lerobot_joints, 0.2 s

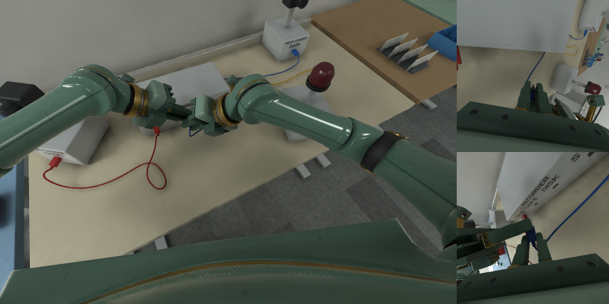R joints 52 25 -62 114 67 -70 94, 456 55 109, 29 70 -65, 9 -70 -71, 16. L joints 60 44 -63 113 91 -64 86, 485 65 113, 22 -67 -71, 10 -71 70, 11. Torso joints 294. Base. Camera 148 -8 511, 47 -6 -88, -12 -99 0
{"right_j1.pos": 52.3, "right_j2.pos": 24.6, "right_j3.pos": -61.7, "right_j4.pos": 114.3, "right_j5.pos": 67.1, "right_j6.pos": -70.2, "right_j7.pos": 94.4, "right_grip.pos": 14, "left_j1.pos": 60.3, "left_j2.pos": 44.0, "left_j3.pos": -63.0, "left_j4.pos": 112.9, "left_j5.pos": 91.4, "left_j6.pos": -63.8, "left_j7.pos": 85.9, "left_grip.pos": 10, "t1.pos": 294.3, "forward.pos": 0.0, "left.pos": 0.0, "turn_left.pos": 0.0}

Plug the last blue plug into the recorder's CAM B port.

{"right_j1.pos": 52.3, "right_j2.pos": 24.7, "right_j3.pos": -61.7, "right_j4.pos": 114.4, "right_j5.pos": 67.1, "right_j6.pos": -70.3, "right_j7.pos": 94.6, "right_grip.pos": 0, "left_j1.pos": 60.2, "left_j2.pos": 44.1, "left_j3.pos": -62.9, "left_j4.pos": 113.1, "left_j5.pos": 90.9, "left_j6.pos": -63.5, "left_j7.pos": 85.8, "left_grip.pos": 24, "t1.pos": 294.3, "forward.pos": -0.1, "left.pos": 0.1, "turn_left.pos": 0.0}
